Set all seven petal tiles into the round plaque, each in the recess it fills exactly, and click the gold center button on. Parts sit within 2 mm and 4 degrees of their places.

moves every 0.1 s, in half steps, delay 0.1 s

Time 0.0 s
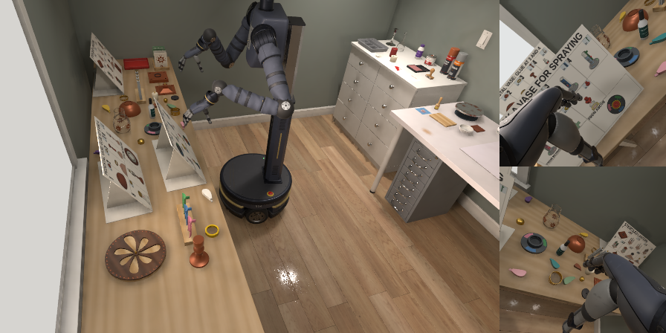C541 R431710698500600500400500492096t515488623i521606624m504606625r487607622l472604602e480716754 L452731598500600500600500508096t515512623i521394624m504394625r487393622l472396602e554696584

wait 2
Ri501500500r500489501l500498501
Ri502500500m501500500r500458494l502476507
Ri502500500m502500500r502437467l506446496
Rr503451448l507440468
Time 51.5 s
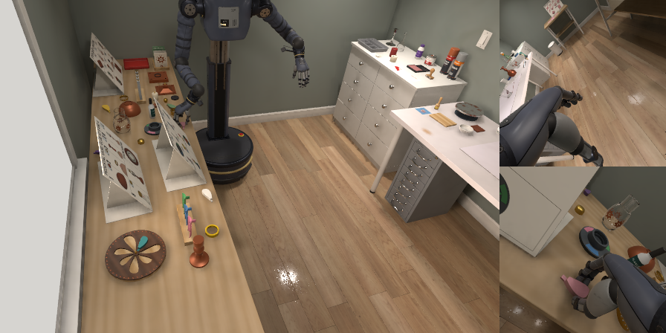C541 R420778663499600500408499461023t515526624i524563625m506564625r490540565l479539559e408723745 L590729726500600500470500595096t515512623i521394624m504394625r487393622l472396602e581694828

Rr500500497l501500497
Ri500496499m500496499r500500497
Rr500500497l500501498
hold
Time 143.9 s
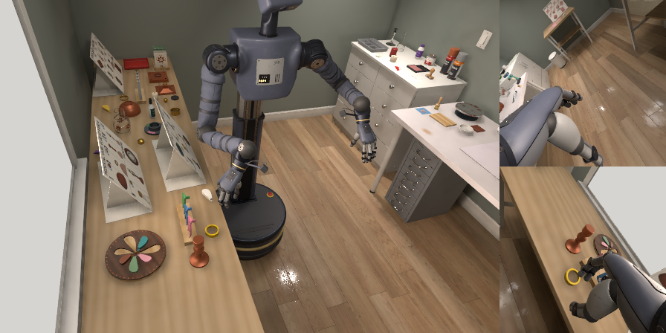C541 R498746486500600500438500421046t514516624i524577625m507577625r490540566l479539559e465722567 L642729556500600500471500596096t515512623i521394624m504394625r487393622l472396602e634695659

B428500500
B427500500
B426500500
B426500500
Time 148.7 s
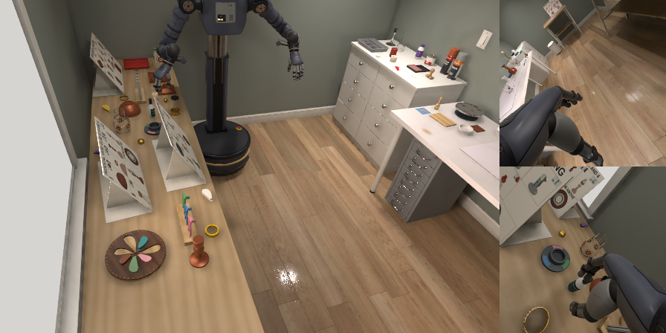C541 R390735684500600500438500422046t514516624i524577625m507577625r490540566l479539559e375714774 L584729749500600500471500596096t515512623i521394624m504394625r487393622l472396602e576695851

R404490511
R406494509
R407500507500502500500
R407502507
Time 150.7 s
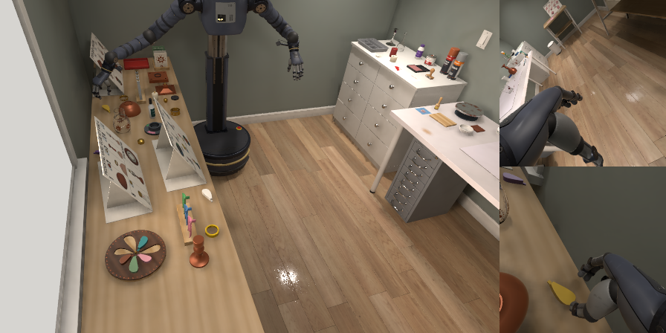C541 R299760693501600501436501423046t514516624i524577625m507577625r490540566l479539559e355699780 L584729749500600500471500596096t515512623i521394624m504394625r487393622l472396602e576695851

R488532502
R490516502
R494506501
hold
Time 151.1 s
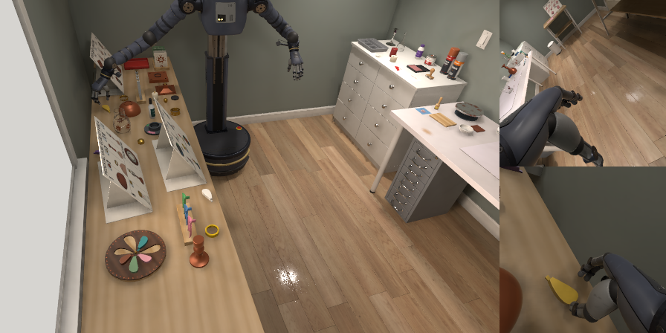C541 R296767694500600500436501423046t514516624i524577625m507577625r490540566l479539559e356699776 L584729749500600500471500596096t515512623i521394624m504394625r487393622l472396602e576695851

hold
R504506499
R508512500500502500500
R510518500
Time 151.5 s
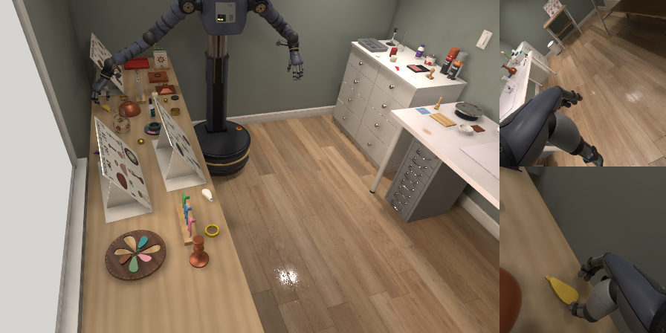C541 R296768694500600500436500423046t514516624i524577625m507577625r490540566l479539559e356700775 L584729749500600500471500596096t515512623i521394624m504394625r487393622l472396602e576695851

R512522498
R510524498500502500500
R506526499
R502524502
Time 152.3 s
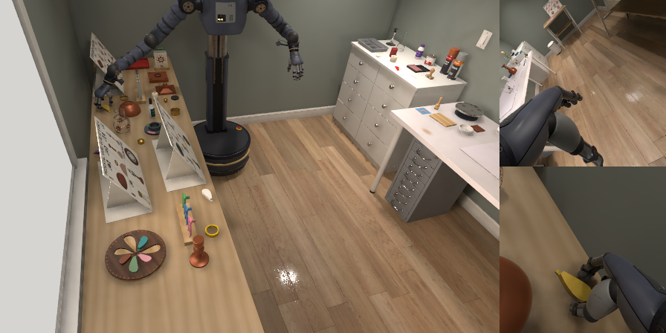C541 R299777694500600500434500424046t514516624i524577625m507577625r490540566l479539559e359702772 L584729749500600500471500596096t515512623i521394624m504394625r487393622l472396602e576695851

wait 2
Rt501506500i500495500m500495500
hold
Rt500506500i500495500m500495500
Rt500505500i500495500m500495500
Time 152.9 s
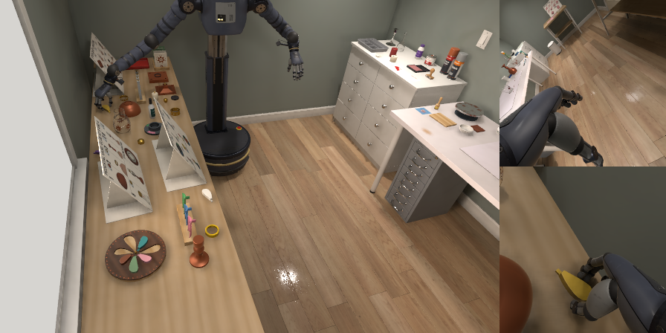C541 R299778694500600500434500424038t515520624i524573625m507573625r490540566l479539559e359703772 L584729749500600500471500596096t515512623i521394624m504394625r487393622l472396602e576695851

Rt500504500i500495500m500495500
Rt500504500i500495500m500495500
Rt500502500i500499500m500499500
Rt500507498i499498499m499498499r500501498l500500499
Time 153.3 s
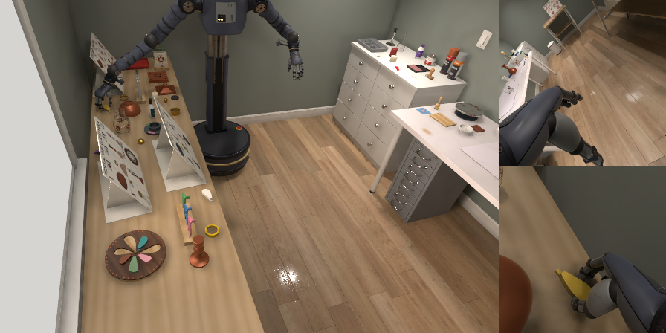C541 R299778694500600500434500424031t515523625i524569626m507569626r490540566l479539559e359702772 L584729749500600500471500596096t515512623i521394624m504394625r487393622l472396602e576695851

Rt501509498i499497499r500500497l500500497
Rt501509498i499495499m500495499r500500497
Rr500500497l501500497
R500496500r500500497
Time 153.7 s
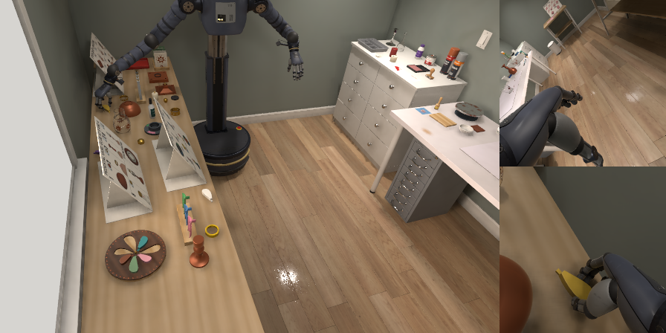C541 R299778694500600500434500424030t515524624i524569625m506570625r490540563l479539557e359703772 L584729749500600500471500596096t515512623i521394624m504394625r487393622l472396602e576695851

R502490500r500500497l501501498
R502478498
R500462500r500501498l500501498
R498446500
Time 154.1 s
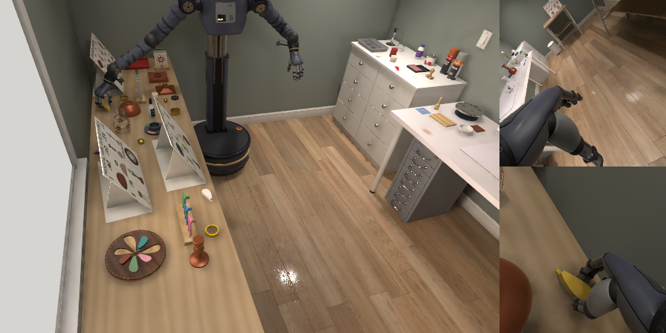C541 R299774694500600500434500424030t515524624i523569626m507569626r490540560l479540554e359702774 L584729748500600500471500596096t515512623i521394624m504394625r487393622l472396602e576695851

R498434500
R506422499t500508498r500501499l500501499
R518412500
R529410500
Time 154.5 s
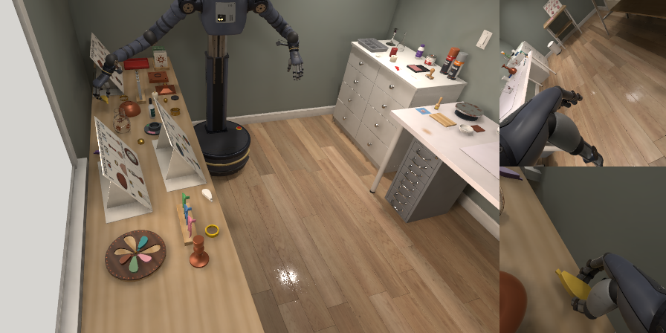C541 R300759694500600500434500424030t515524624i523568626m507569626r490541558l479541553e356700780 L584729749500600500471500596096t515512623i521394624m504394625r487393622l472396602e576695851

R537414501500498500500
R546418497
R554424493
R565436491
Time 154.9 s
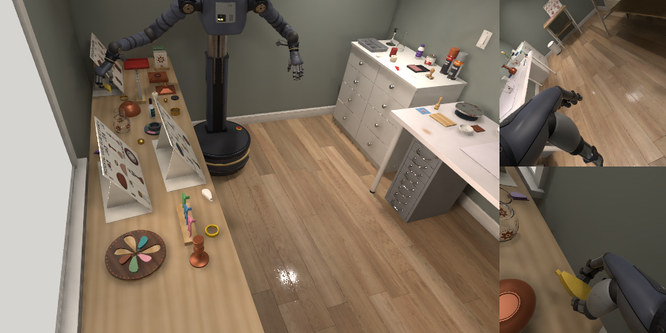C541 R307742694499600500435499424030t515524624i523568626m507569626r490542558l479541552e354698786 L584729749500600500471500596096t515512623i521394624m504394625r487393622l472396602e576695851

R576450493500498500500
R587466494e506506509
R592482491
R596494490502498498500
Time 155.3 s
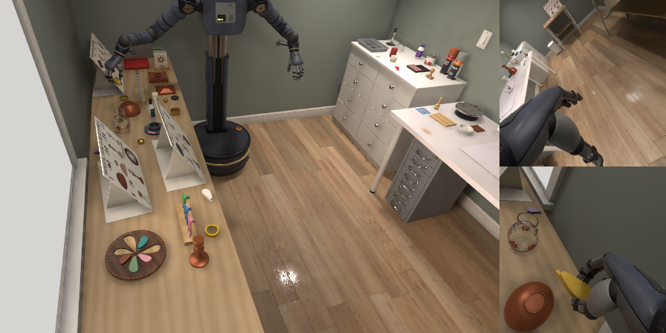C541 R326730692499600499436499424030t515524624i523568626m507569626r490542558l479541552e355698789 L584729749500600500471500596096t515512623i521394624m504394625r487393622l472396602e576695851

R596498489
R595500487
R594500483500498500500
R593500485
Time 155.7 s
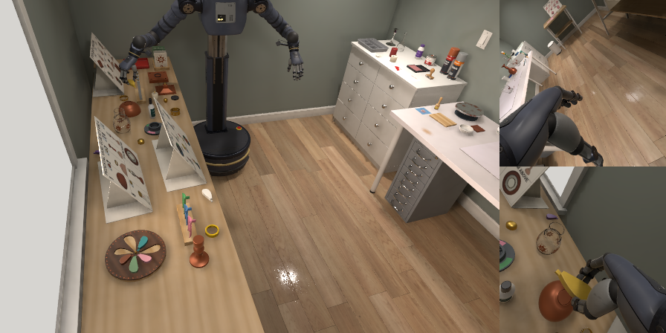C541 R347730689499600500436499423030t515524624i523568626m507569626r490542558l479541552e359702787 L584729749500600500471500596096t515512623i521394624m504394625r487393622l472396602e576695851

R591500487e513512475
R592502489
R592504489500498498500
R596508489
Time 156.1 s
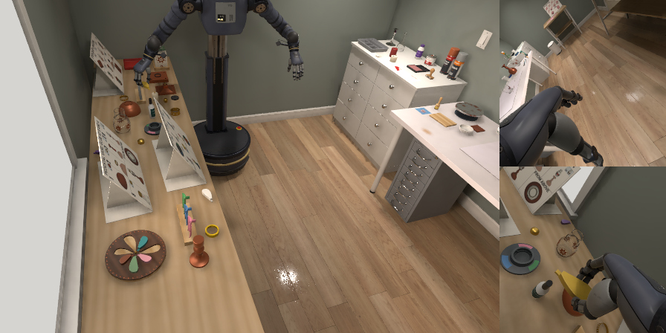C541 R367730687499600500437499423030t515524624i523568626m507569626r490542558l479541552e363706782 L584729749500600500471500596096t515512623i521394624m504394625r487393622l472396602e576695851

R596508489
R595510487502498500500
R593512485
R592516483
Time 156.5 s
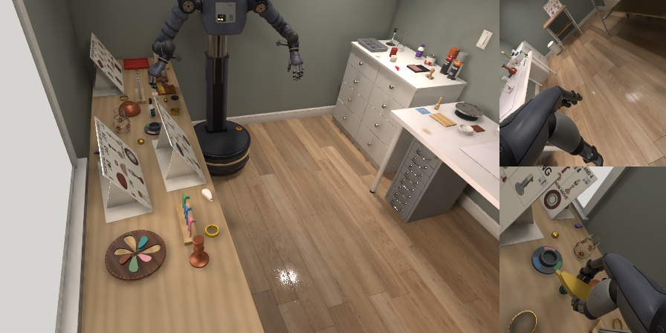C541 R389732684499600500438500422030t515524624i523568626m507569626r490542558l479541552e370711773 L584729749500600500471500596096t515512623i521394624m504394625r487393622l472396602e576695851

R593520485e547522462
R593524487t500508499i500496499m499495498r500501499
R592522491
R591524494
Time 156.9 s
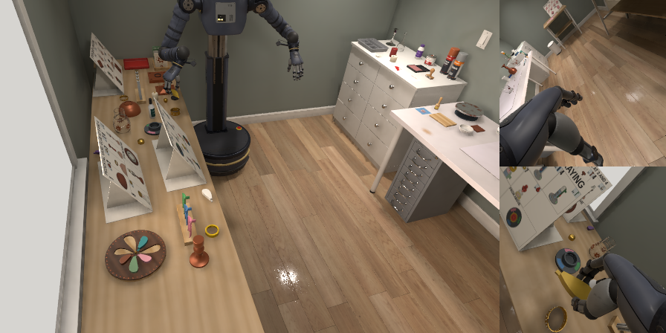C541 R409737681499600500438500422030t515524624i524568625m506569626r490542557l479541552e381716765 L584729749500600500471500596096t515512623i521394624m504394625r487393622l472396602e576695851

R591526494
R588528490
R581526487
R567522488e543504481
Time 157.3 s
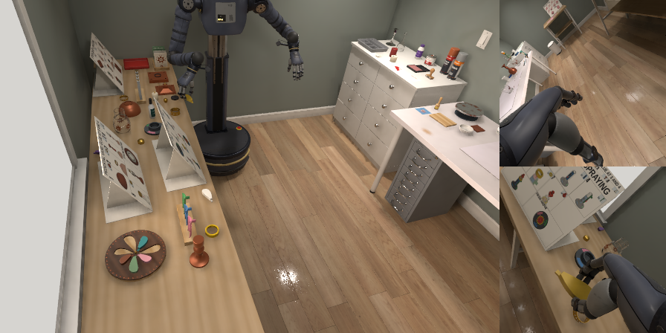C541 R426742679499600500438500422030t515523625i524568625m506568625r490543557l479541552e396720760 L584729749500600500471500596096t515512623i521394624m504394625r487393622l472396602e576695851

R553516491
R538510494
R524506497
R512504500
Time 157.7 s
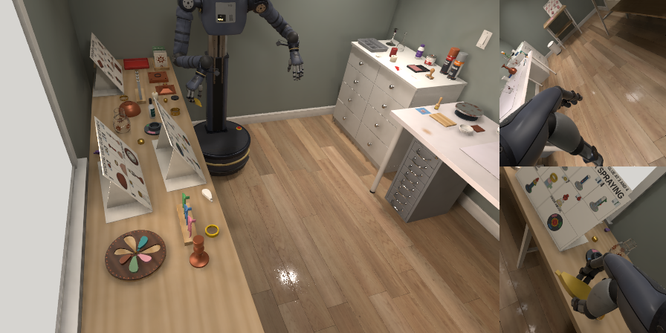C541 R439746677499600500438500422030t515523625i524568625m506568625r490543557l479541552e404721756 L584729748500600500471500596096t515512623i521394624m504394625r487393622l472396602e576695851

R504502499
hold
hold
hold
B502500500
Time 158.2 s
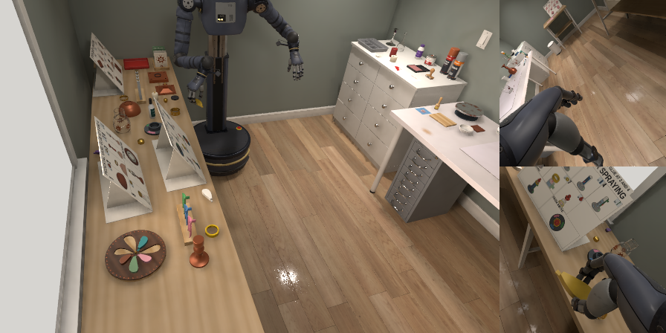C541 R440747677500600500438500422030t515523625i524568625m506568625r490543557l479541552e405721756 L584729749500600500471500596096t515512623i521394624m504394625r487393622l472396602e576695851

B505500500
B510500500
B514500500
B518500501
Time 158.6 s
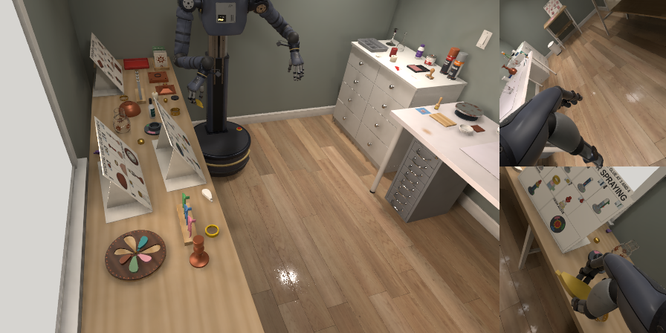C541 R441746674500600500438500422030t515523625i524568625m506568625r490543557l479541552e406721754 L585729746500600500471500596096t515512623i521394624m504394625r487393622l472396602e576695849

B522500501
B526500501
B530500501
B533500501
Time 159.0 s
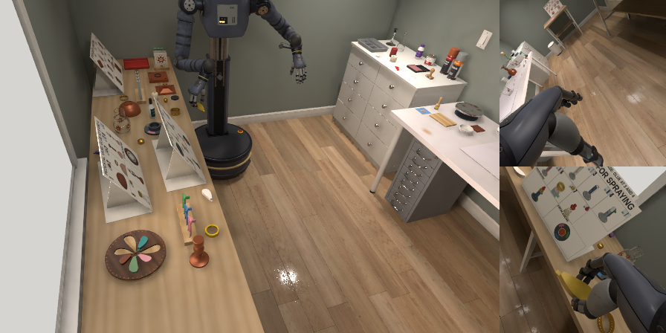C541 R444746664500600500438500422030t515523625i524568625m506568625r490543557l479541552e409721745 L588729736500600500471500596096t515512623i521394624m504394625r487393622l472396602e579695840

B537500501
B541500501
B544500501
B547500501
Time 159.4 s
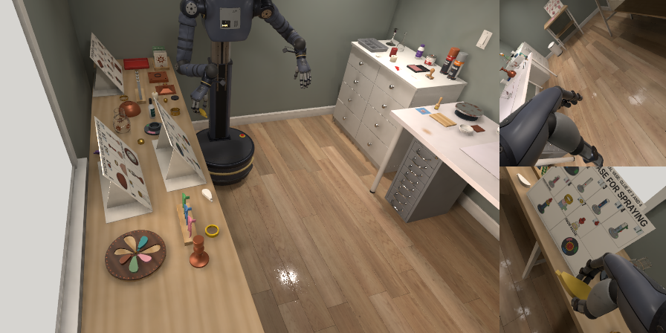C541 R450746648500600500438500421030t515523625i524568625m506568625r490543557l479541552e414721729 L593729720500600500471500596096t515512623i521394624m504394625r487393622l472396602e584695825

B550500501
B553500501
B556500501
B559500502
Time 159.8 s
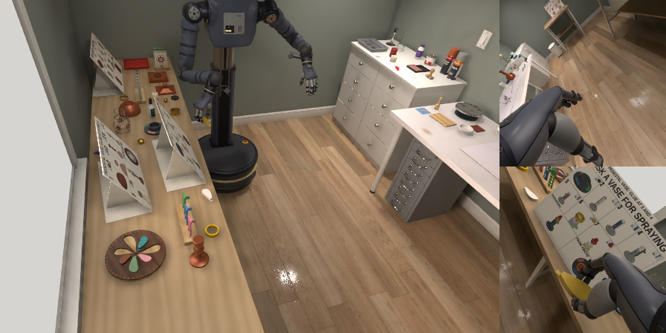C541 R457746626500600500438500421030t515523625i524568625m506568625r490543557l479541552e420721708 L600729699500600500470500595096t515512623i521394624m504394625r487393622l472396602e590695804

B561500502
B564500502
B566500501
B567500501
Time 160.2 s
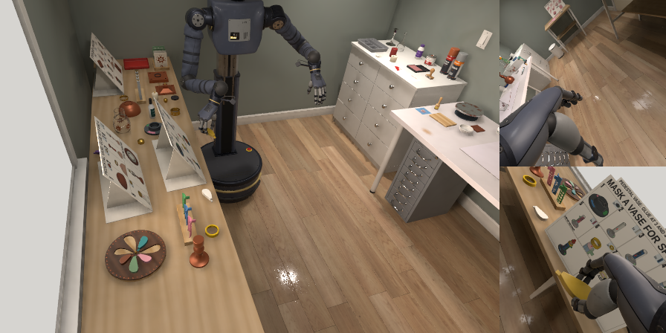C541 R466746600500600500439500421030t515523625i524568625m506568625r490543557l479541552e429721682 L608729673500600500470500595096t515512623i521394624m504394625r487393622l472396602e598695779

B569500502
B571500502
B572500502
B573500502
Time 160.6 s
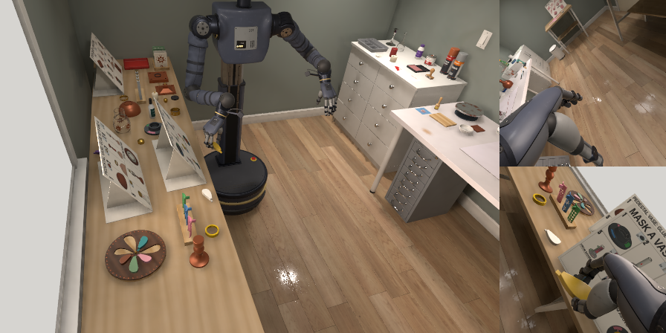C541 R476746570500600500439500421030t515523625i524568625m506568625r490543557l479541552e438721652 L618729644500600500469500595096t515512623i521394624m504394625r487393622l472396602e607695750

B573500502
B574500502
B575500502
B575500502
